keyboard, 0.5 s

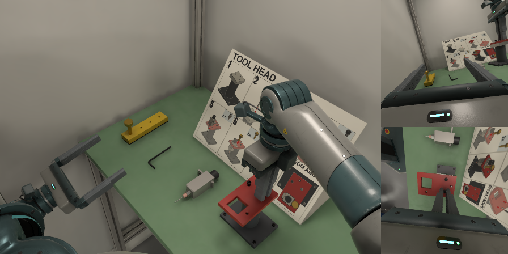R 163 638 465, -1 100 0, 78 1 63, 9. L -220 689 619, 78 -23 58, 61 10 -79, 128. Base. Camera 788, 0 69 73, 100 0 0

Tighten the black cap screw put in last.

R> a1 f1 q41 z12
